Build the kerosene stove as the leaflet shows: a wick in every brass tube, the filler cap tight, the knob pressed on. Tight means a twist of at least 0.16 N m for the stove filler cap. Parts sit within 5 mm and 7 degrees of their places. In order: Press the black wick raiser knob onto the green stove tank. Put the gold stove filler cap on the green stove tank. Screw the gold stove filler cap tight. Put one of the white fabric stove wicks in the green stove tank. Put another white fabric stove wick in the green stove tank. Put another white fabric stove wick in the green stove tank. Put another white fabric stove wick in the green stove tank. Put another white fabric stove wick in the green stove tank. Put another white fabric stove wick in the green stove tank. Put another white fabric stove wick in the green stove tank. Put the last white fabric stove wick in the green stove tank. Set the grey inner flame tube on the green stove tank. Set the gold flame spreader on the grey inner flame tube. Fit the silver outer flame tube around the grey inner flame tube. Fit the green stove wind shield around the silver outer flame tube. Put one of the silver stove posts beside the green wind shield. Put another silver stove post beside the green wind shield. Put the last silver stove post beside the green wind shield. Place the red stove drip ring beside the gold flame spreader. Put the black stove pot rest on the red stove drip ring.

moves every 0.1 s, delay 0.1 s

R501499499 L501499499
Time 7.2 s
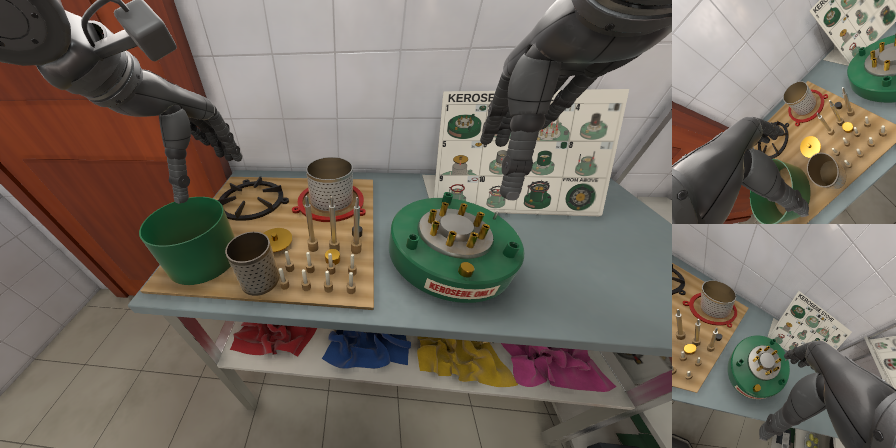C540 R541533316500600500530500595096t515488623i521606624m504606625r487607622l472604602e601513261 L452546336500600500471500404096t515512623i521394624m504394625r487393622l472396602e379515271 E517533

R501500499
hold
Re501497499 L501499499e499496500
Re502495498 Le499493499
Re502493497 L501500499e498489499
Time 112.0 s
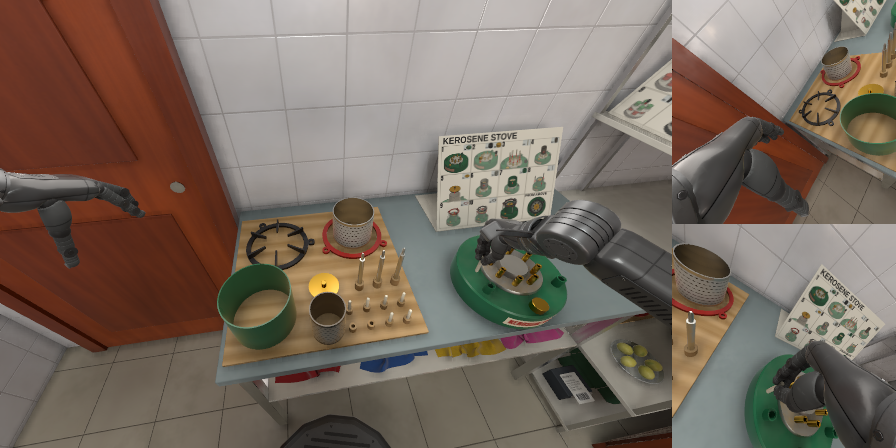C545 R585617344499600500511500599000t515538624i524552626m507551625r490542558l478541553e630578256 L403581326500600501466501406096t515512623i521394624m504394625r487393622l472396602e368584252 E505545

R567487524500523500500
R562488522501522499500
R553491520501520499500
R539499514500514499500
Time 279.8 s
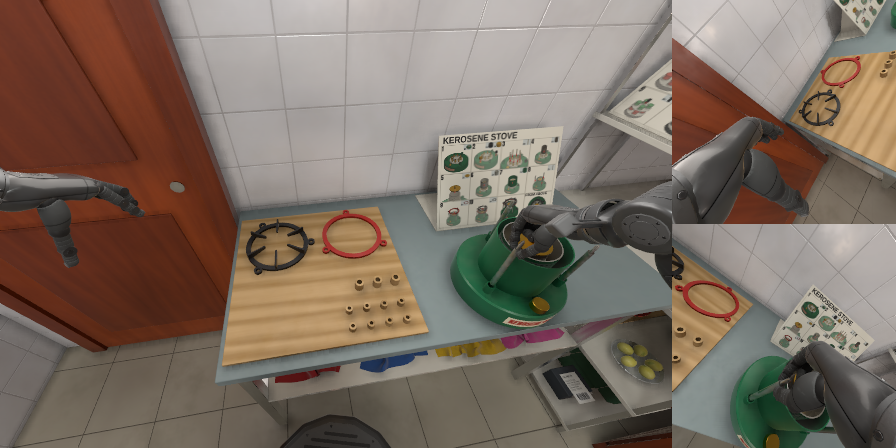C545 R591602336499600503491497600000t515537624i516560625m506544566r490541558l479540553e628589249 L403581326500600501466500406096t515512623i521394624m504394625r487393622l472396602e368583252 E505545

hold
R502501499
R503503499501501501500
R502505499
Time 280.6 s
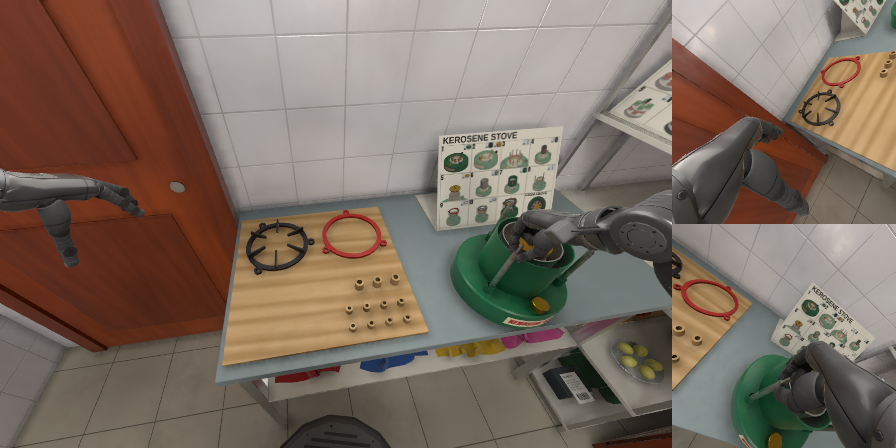C545 R591604335498600504492496600000t515537624i516560625m506544566r490541558l479540553e628590247 L403581326500600501466500406096t515512623i521394624m504394625r487393622l472396602e368583252 E505545

R501506500
R501506500
R500506500
R500506500
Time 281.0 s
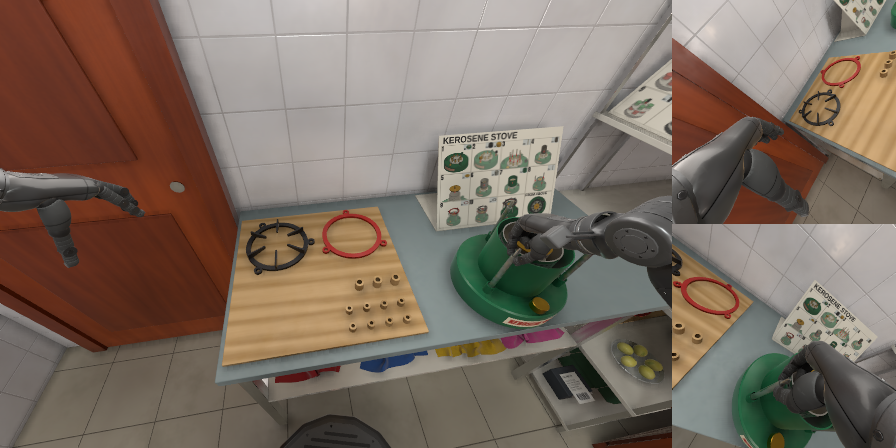C545 R591607335499600504492496600000t515537624i516560625m506544566r490541558l479540553e628591246 L403581326500600501466500406096t515512623i521394624m504394625r487393622l472396602e368583252 E505545

R500506500
R501506500
R501504501
hold
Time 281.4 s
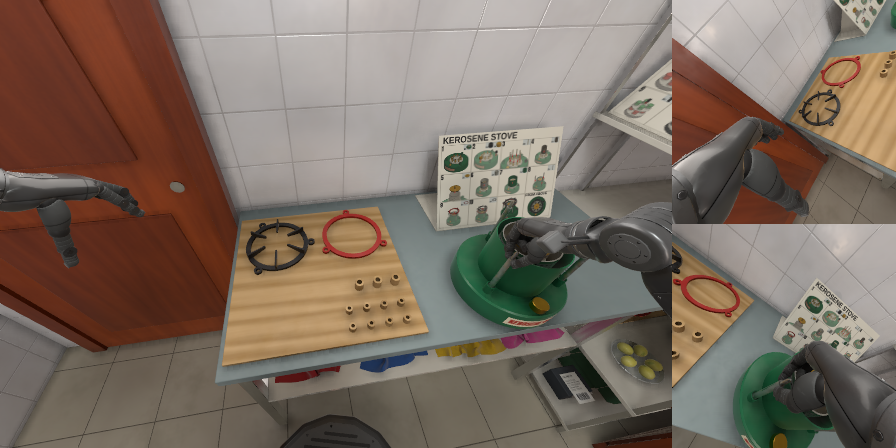C545 R591610335499600504492496600000t515537624i516560625m506544566r490541558l479540553e627591245 L403581326500600501466500406096t515512623i521394624m504394625r487393622l472396602e368583252 E505545

R500500500
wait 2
Rt502515495i502485495r500501501
Rt504528488i505472488m500500501l500500501 Le503506505
Rt507541477i509461477m500500499r500501500l500501500 Le506511509
Rt506538479i508463479r500501499l500501499 Le508514512
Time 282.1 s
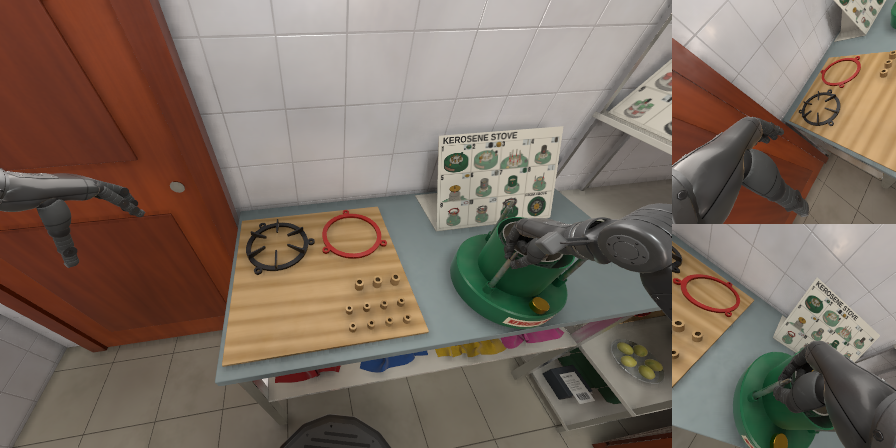C545 R591610335499600504492496600000t515538624i516559625m507544566r490542559l479540553e627592245 L403581326500600500466500406096t515512623i521394624m504394625r487393622l472396602e368584252 E505545

Rt502518493i503482493m500500499r500500499l500500499 L502494502
Rt500499500i500501500m500500501r500499500l500499500 L504487503
R500491500t500498500i500501500m500500501 L509488507500499499500e492478503
R500480500t500498500i500502500 L516498512499499497500
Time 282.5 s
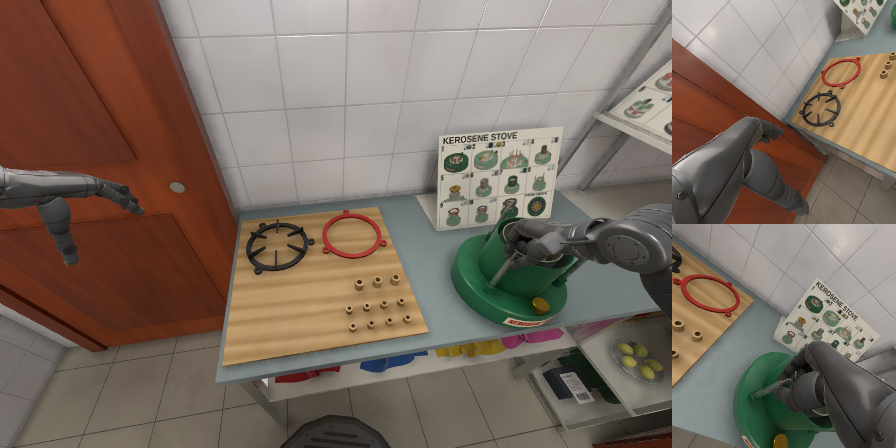C545 R591610335499600504492496600000t515537624i516559625m507544565r490542558l478541553e627592244 L403579327500600501466500406096t515512623i521394624m504394625r487393622l472396602e369585256 E505545

R499469501t500498500i500502500 L525512520499498496500
R496466501t500497500i499503500 L532523527499498495500
R487475502500500501500t500496500m500500502r500500502l501500502 L538531533498497494500e502495518
R476487504500501503500i500501500m500499504 L543536537498497492500e511513529
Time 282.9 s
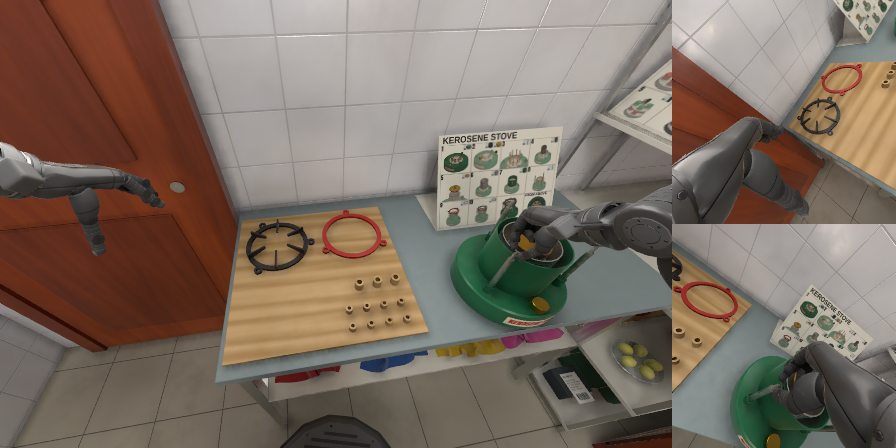C545 R591602336499600504492496600003t515535625i516561626m507544566r490541558l478540553e628589249 L410580332503600499468500405096t515512623i521394624m504394625r487393622l472396602e367578258 E505545

R462501506499503504500t500498500 L547538539499497492500e522530539
R449510508499504505500m500499504r500500502l500500502 L548539539499497492500
R437516508499504505500m500499503 L548539539499496492500
R431519508500505506500m500500502r500500502 L548539539499496492500
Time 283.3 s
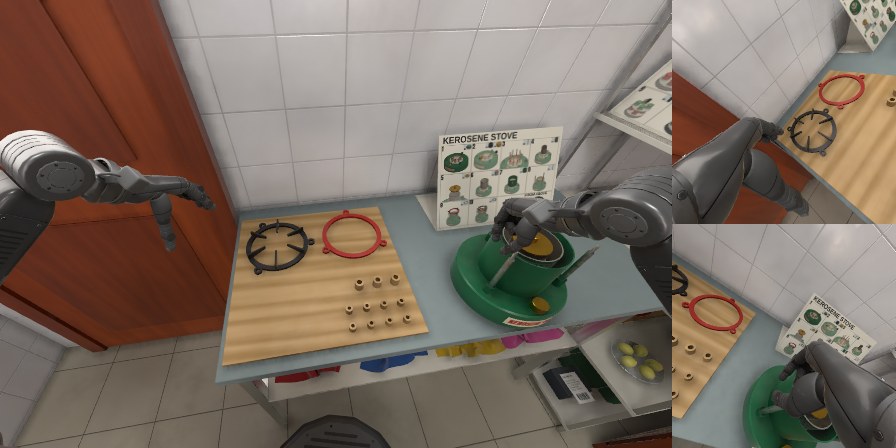C545 R581598337495600503495496600007t515531625i516563626m507543570r490541561l479540555e623592258 L426594345512599496472500404096t515512623i521394624m504394625r487393622l472396602e373585270 E505545

R428519508500505506500m500500502r500500502l500500502 L548538539499496492500
R428519508500505507500r500500502 L548539538499497493500
R428519508500505507500m499501502r500500502l500500502 L548538537499497493500
R428519508500505507500 L547538536499497493500
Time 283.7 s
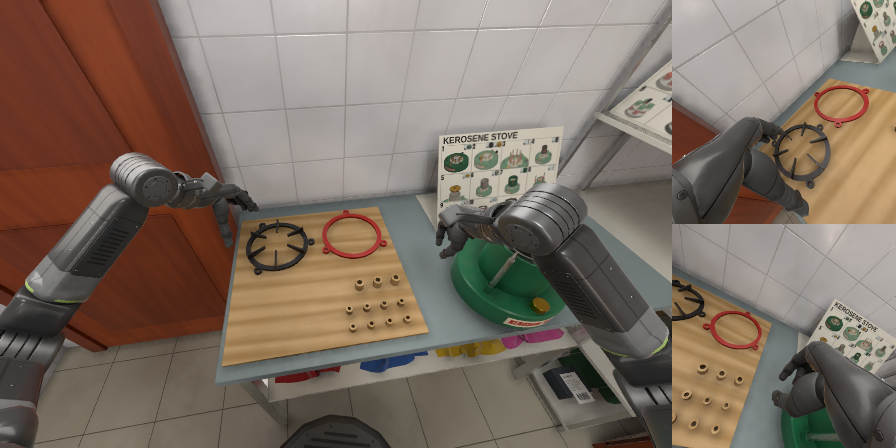C545 R551606340487599503502497600007t515531625i516563626m507542573r490541563l478540557e608603272 L446610361523597494477500403096t515512623i521394624m504394625r487393622l472396602e388598283 E505545

R428519508500505506500r500499501 L542536533499497493500
R429519508500505506500r500499501l501499501 L535534527499497494500
R428520508500505506500 L524530518500497496500
R427520507500505507500r500500501e448509516 L515528509
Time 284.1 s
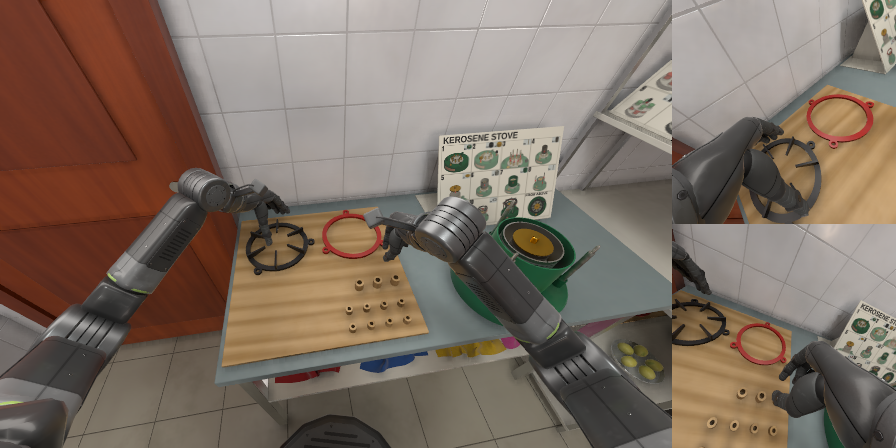C545 R524614344479598504509498600007t515531625i516563626m506543574r490541565l478540559e588611282 L461624374532595493480499402096t515512623i521394624m504394625r487393622l472396602e402605290 E505545

R428519507500505507500e455500518 L506520503
R431518507500505507500e456498516
R440518507500504506500
R451519506500504505500
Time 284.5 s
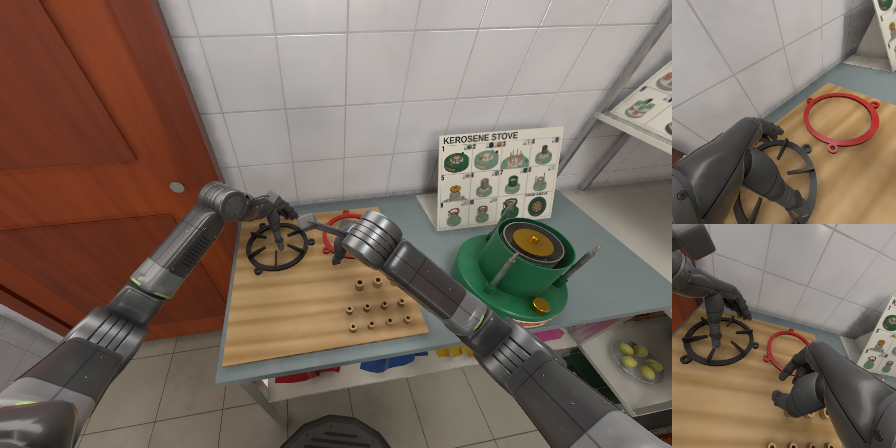C545 R496622347471596505516500599007t515531625i516563626m506543574r490541566l479539559e569613288 L465633377534594493482500402096t515512623i521394624m504394625r487393622l472396602e406608290 E505545

R467520504
R482523501501501502500
R494519500
hold
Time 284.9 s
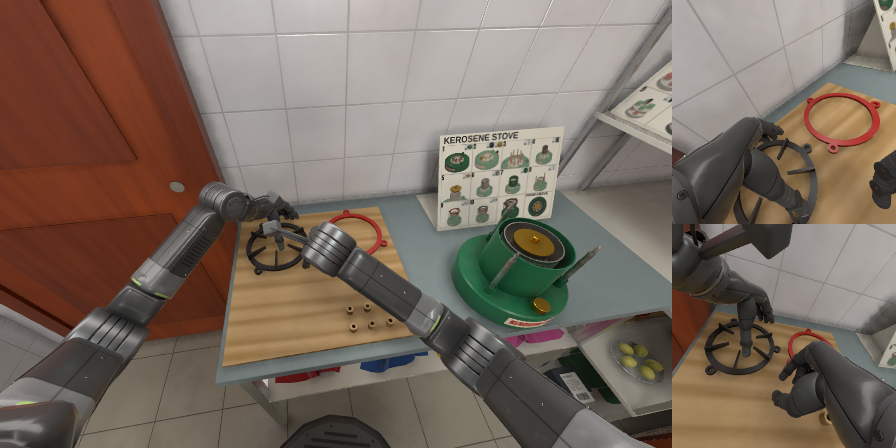C545 R481629349467594506519501598007t515531625i516563626m506543574r490541566l479539559e558615288 L466633377534594494482500402096t515512623i521394624m504394625r487393622l472396602e407608290 E505545

hold
R501499499
hold
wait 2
R501498498
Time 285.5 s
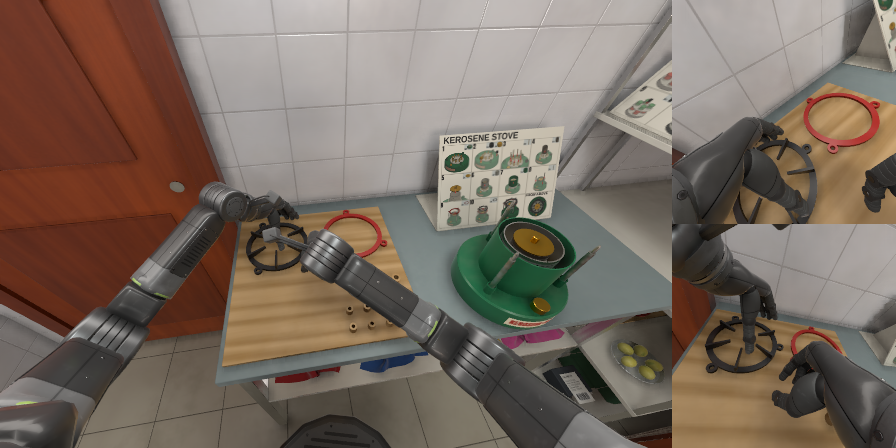C545 R481632349467594506519500598007t515531625i516563626m506543574r490541566l479539559e558616287 L465633377534594494482500402096t515512623i521394624m504394625r487393622l472396602e407608290 E505545

R502498498
hold
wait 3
Li499500500m500510500r500504501
Li497500500m500534493r500524499l501512505
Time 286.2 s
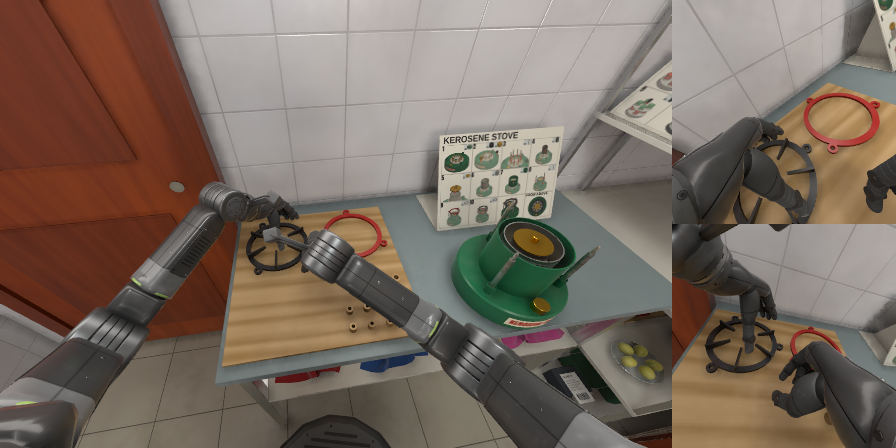C545 R481632349467594506519500598007t515531625i516563626m506543574r490541566l479539559e558616287 L465633377534594494482500402096t515512623i521394624m504394625r487393622l472396602e406608290 E505545

Li495500500m501555471r501558481l504543504
Li495500500m502548457r502559455l507562480
Lm502525462r503536450l505549456
Lr501510469l503521458
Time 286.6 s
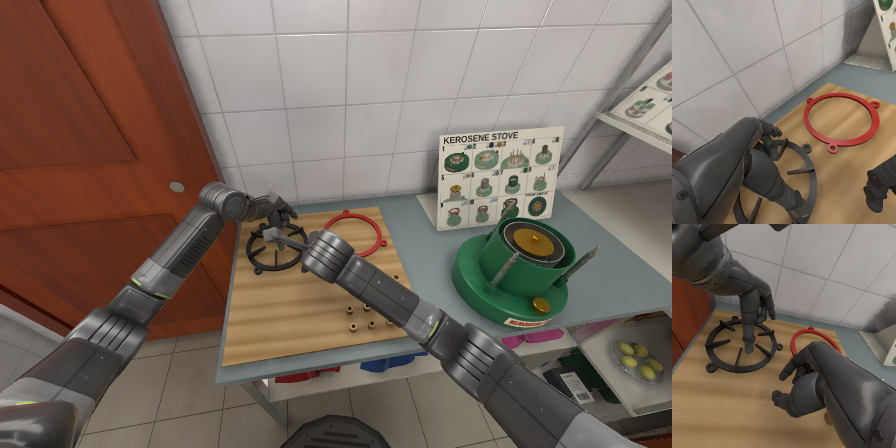C545 R481632349467594506519500598007t515531625i516563626m506543574r490541566l479539559e558616287 L465633377534594494482500402075t515512623i516395624m505449598r488451601l476441604e406608290 E505545

Lm500502493r501501490l500501477
Lm500501495r500500498l501500495
Ri499501500 Lr500500498l501500498
Rt500495501i499506501 Lr500499496l500499498
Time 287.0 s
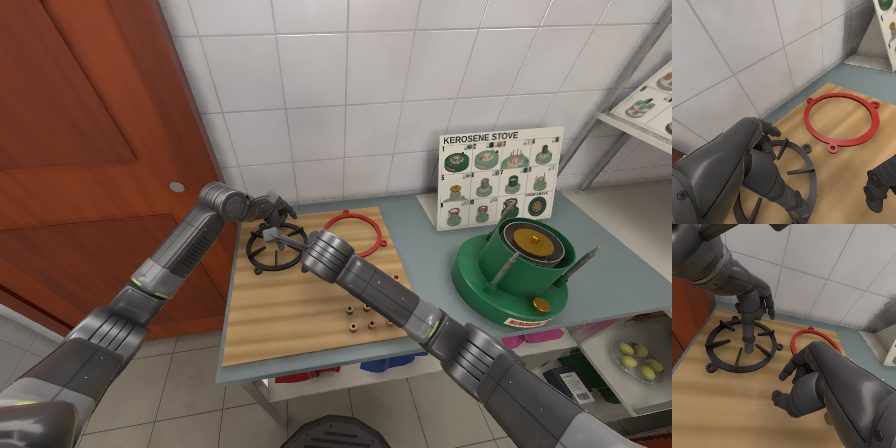C545 R481632349467594506519500598007t515531625i516563626m506543574r490541566l479539559e558616287 L465633377534594494482500402072t515512623i515395624m506457577r490461570l479462562e406608290 E505545

Rt500482502i499520502
Rt500468501i499533500 Lr500500498
Rt500464498i500534497 Lr500500499
Rt500474496i501522496
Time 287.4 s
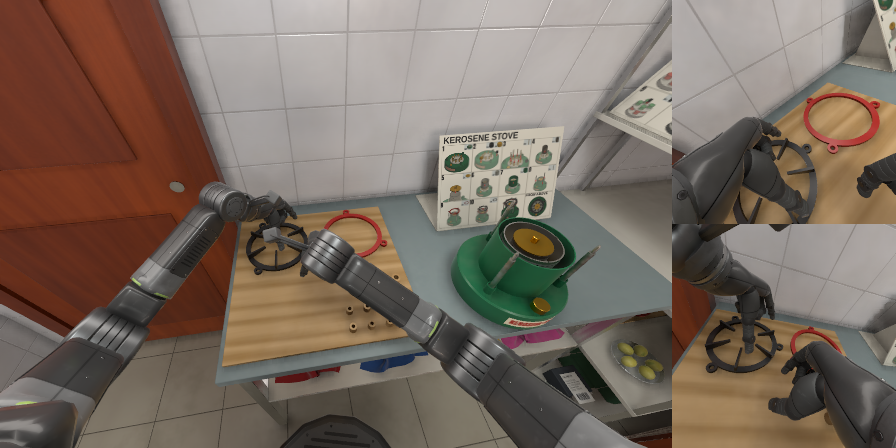C545 R481632349467594506519500598035t515513627i514584628m506544574r490541566l479539559e558616287 L465633377534594494482500402072t515512623i515395624m506457574r490460567l478461560e406608290 E505545

hold
hold
hold
hold
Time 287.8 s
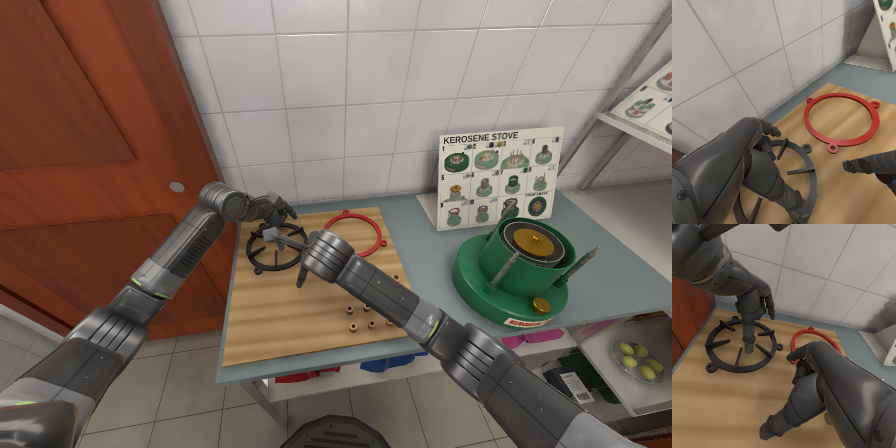C545 R481632349467594506519500598071t515488623i515605624m506544574r490541566l479539559e558616287 L465633377534594494482500402072t515512623i515395624m506457574r490460566l478461560e406608290 E505545

B506497493
B519492479
B533485463
B542480453
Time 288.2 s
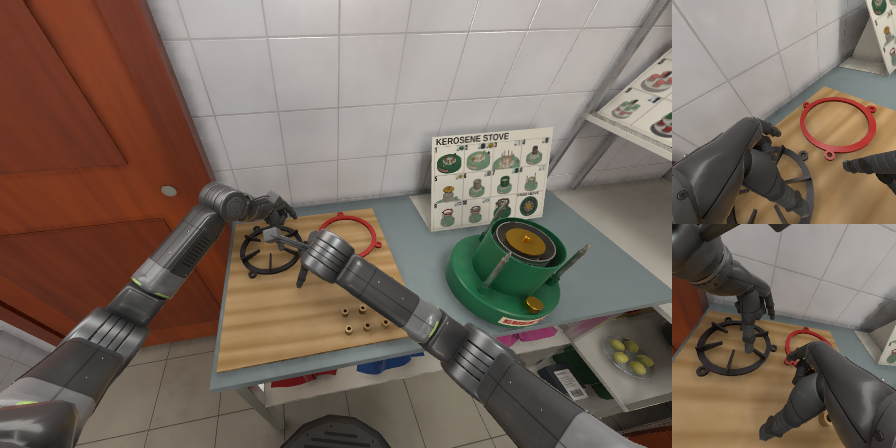C544 R482631350467594507519499598072t515488623i515605624m506544574r490541566l479539559e558616289 L466632378534594494482501402072t515512623i515395624m506457574r490460566l478461560e407609291 E505545

B544479451
B538482458
B525488471
L496496492
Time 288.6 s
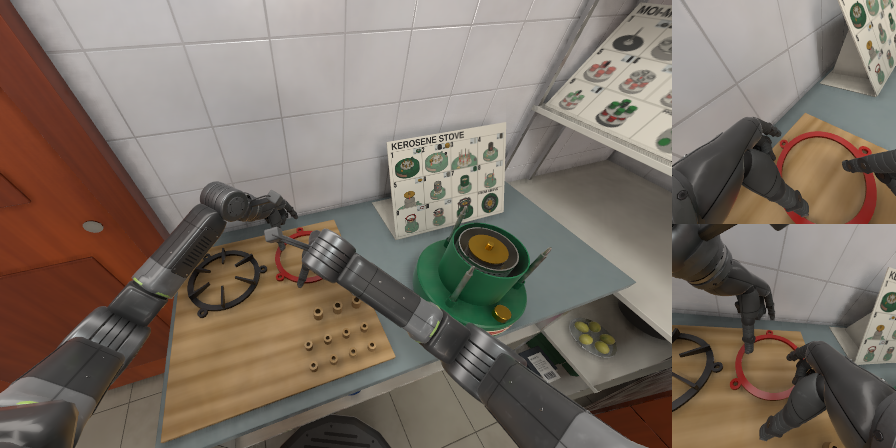C545 R481633348466594505519501598072t515488623i515605624m506544574r490541566l479539559e556616283 L465633376533594493482499402072t515512623i515395624m506457574r490460566l478461560e404608285 E505545

hold
hold
hold
hold
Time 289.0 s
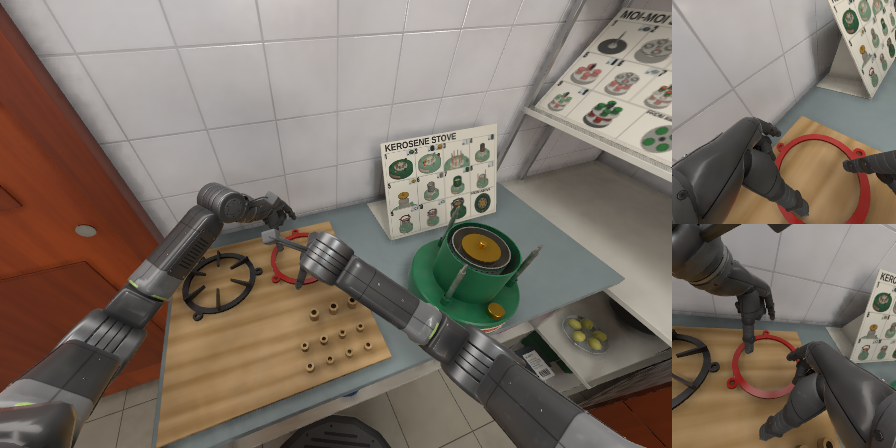C545 R481631349467594507519500598072t515488623i515605624m506544574r490541566l479539559e559616288 L465632377534594494482501402072t515512623i515395624m506457574r490460566l478461560e406609291 E505545

hold
hold
R500498497
hold
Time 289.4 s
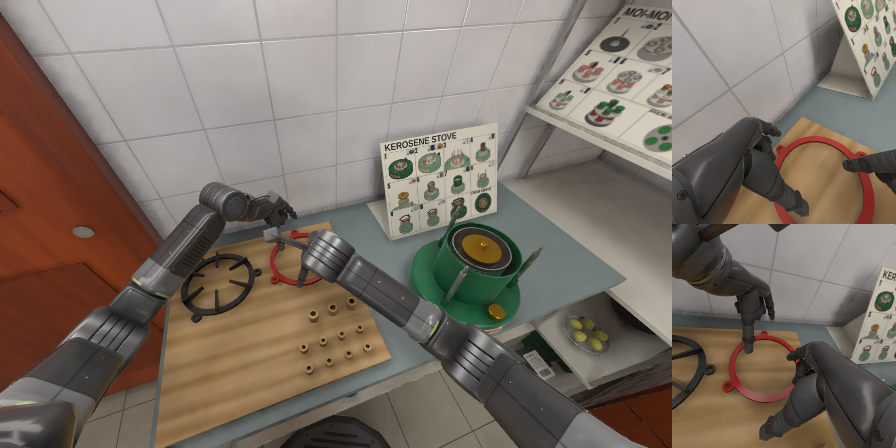C545 R481632349467594506519501598072t515488623i515605624m506544574r490541566l479539559e558616286 L465633377533594493482500402072t515512623i515395624m506457574r490460566l478461560e406608290 E505545

hold
hold
hold
hold
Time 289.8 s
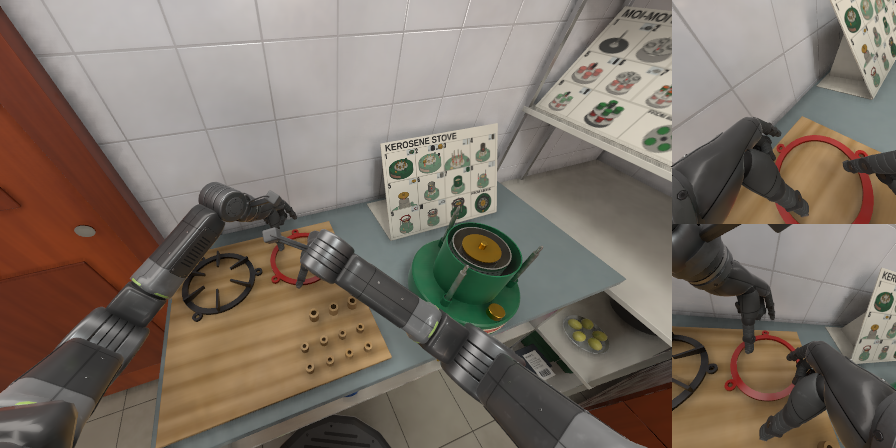C545 R481632349467594506519500598072t515488623i515605624m506544574r490541566l479539559e558616287 L465633377534594494482500402072t515512623i515395624m506457574r490460566l478461560e407609290 E505545

hold
R493503499t500507502i500498501 L508501507t500498501i500508502
R485509500t500513502i499493502 L516505517t500493502i500513502
R478518501t500515500i499489501e484499501 L526510529t500488501i500516497
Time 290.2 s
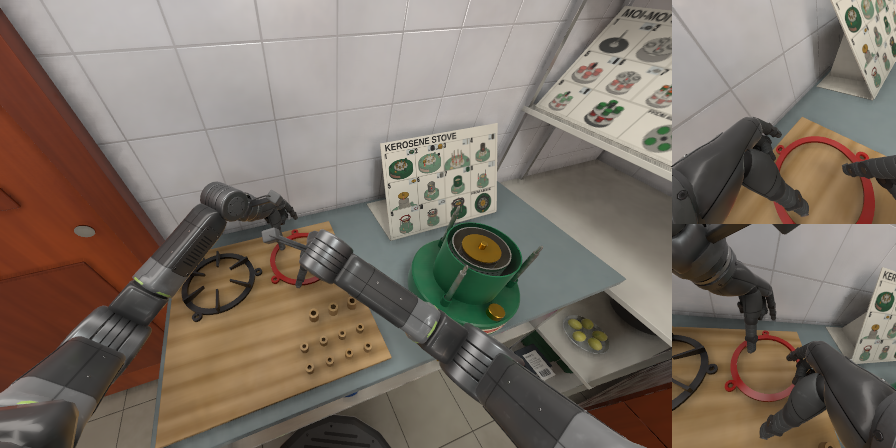C545 R479633349467594506519500598068t515491624i515604624m506544574r490541566l479539559e558616287 L467633378534594493482500402068t515511623i515399625m506457574r490460566l478461560e407608291 E505545

R477525503t500511497i500488501e489494506 L530516535t500487501i500512494
R481530502t500509492i500489495e497491510 L528525531i500510487
R487532501t501511485i501489488e499494507 L521533523i501511486
R494528499501500501500t501510486i501488483 L512534512t500498496i501510489
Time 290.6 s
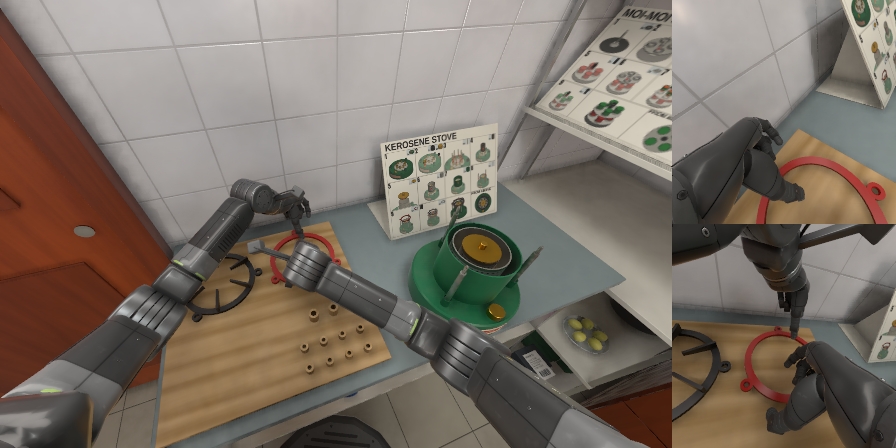C545 R471643350467594506519500598042t515508619i515587623m506544574r490541566l479539559e553614288 L477641390534594493481499402044t515497625i515418615m506457574r490460566l478461560e420607299 E505545

R498522499t501510490i501490487 L506529505501500500500t500494491i501510495
R500512498t501510496i501490494 L502517501t500489484i501506499
Ri501490499 Lt501489485i501505500
Rt501503499i501495500 Lt501490490i501504500
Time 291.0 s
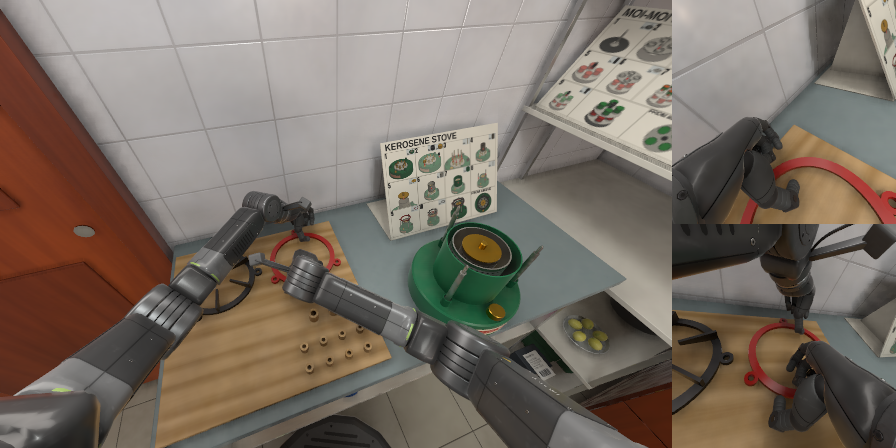C545 R470650350466594507519500598024t516520607i516574608m506544574r490541566l479539559e553615288 L479650393534594493481500402031t516489616i517429608m506457574r490460566l478461560e426608301 E505545

Ri501496500 Lt501491496
Lt501493499i499500500
Rt500501500 Lt500496499i500505498m500500499r500500498l501500499
Rt500504500 Lt500492497i501511495m500500497r500500497l501500497
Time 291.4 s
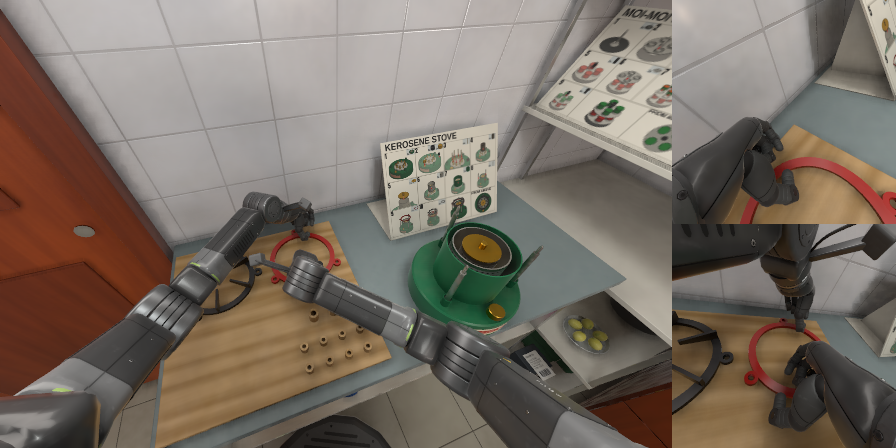C545 R470651350466594507519500598017t517523606i518567608m506544574r490541566l479539559e553615288 L479651393534594493481500402017t517477607i517432608m506457574r490460566l478461560e426608301 E505545

Ri500496498m500500499 Lt500501500i500500501m500499500r500500501l500501500
R501501500i500499500m501500500 L500501499t500499501i499497502m500500501r500500501l500500501
R501507500t500503499i500496499m500500499r500500499e500498502 L500507498t501500501i499494503m500500502
R500513499t500501500i500501501m500500501r500499500e501496504 L500513498
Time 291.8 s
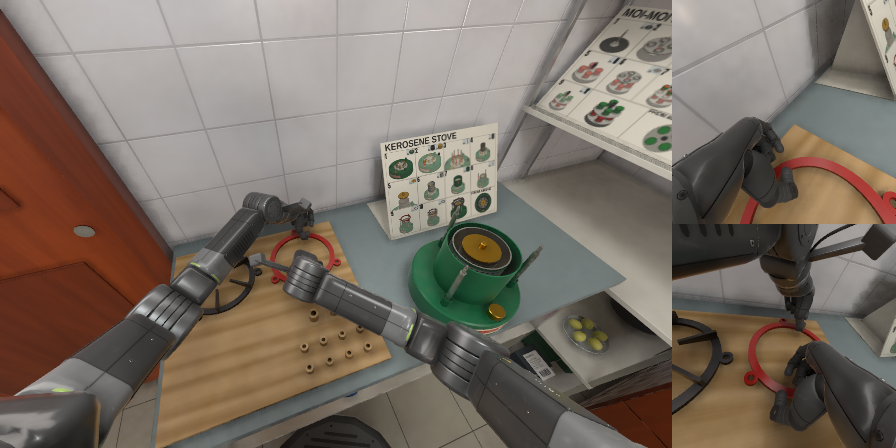C545 R470651350466594507519500598012t517527606i518565607m506543574r490541566l479539559e553615288 L479651393534594493481500402013t517474606i517435608m506457574r490460566l479461559e426608301 E505545

R501515499e502495505 L501516498t500499500i500499500
R501513499t500499501e501497503 L501513499
R502508499e500499502 L501507499
R501503499500500500500r500501500 L501502499
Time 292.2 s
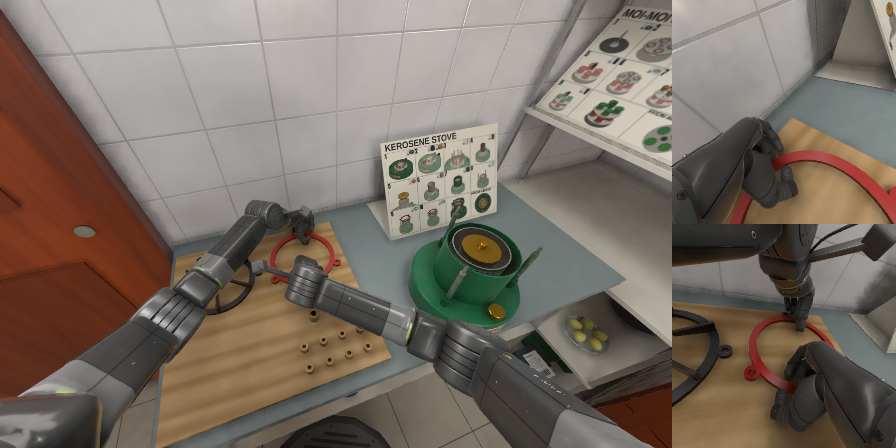C545 R470656350466594507519500598012t517528606i518566608m506543575r490540566l479539559e554614289 L479657393534594493481500402012t517473606i517433608m506457574r490460566l479461560e427610300 E505545

hold
hold
Rt500502500i500498500 Lt500499500i500502500
Rt500505500i500495500 Lt500495500i500505500
R501498499i500495500
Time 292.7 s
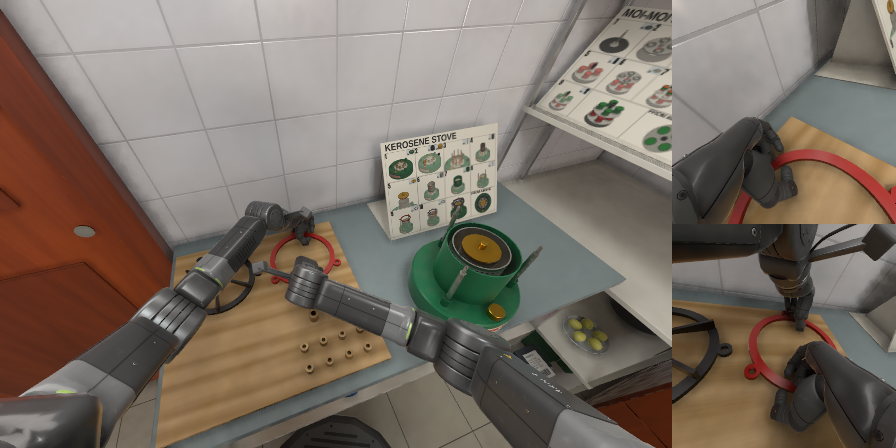C545 R470657350466594507519500598011t517529607i518565608m506543575r490540566l479539559e554614289 L479657393534594493481500402011t517472606i517434608m506457574r490460566l479461560e427610300 E505545

Ri500495500 Li501505500
Rt500497500i501495500 Li501505500
Ri501495500 Lt500499500i500505500
Ri501495500 Lt501498500i500500499
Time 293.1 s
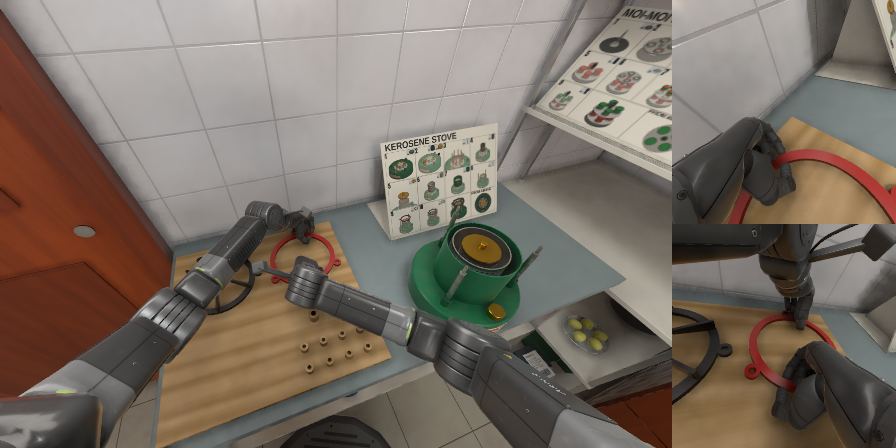C545 R470657350466594507519500598006t517530607i518559608m506543575r490540566l479539559e554614289 L479657393534594493481500402004t517467606i518440608m506457574r490460566l479461560e427610300 E505545

Ri500494500 Lt500501500i500501499
Rt500501499i500499499 Lt501499498i501504498m500500499r500500499l500500499
Rt500504498i500497497m500500498r500500499l500500499 Lt501496497i501506497m500500497r500500497l500500497
Rt501506498i501496496m500500497r500500497l500500497 Lt501494497i501506497
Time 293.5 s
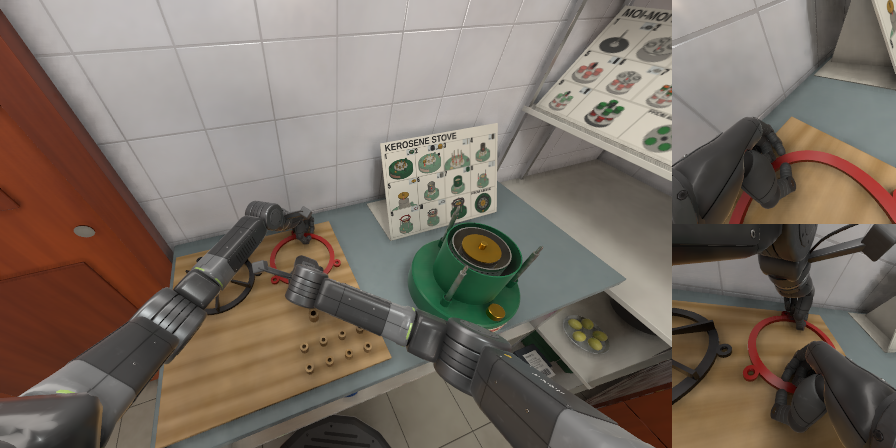C545 R470657350466594507519500598006t517529606i519556608m506543574r490541566l479539559e554614289 L479657393534594493481500402003t518468606i519442607m506457573r490460565l479461559e427610300 E505545

Rt501506498i501495497m500500497l501500497 Li501506498m500500497r500500497l501499497
Rm500500497r500500497 Lt500495498m500500497r500500497l501499498
Rt500503498m500500497r500500497l501501498 Li501507497m500500497l501499498
Rm500500497l500500498 Lt500497499i501505498m500500497r500500497l500500498
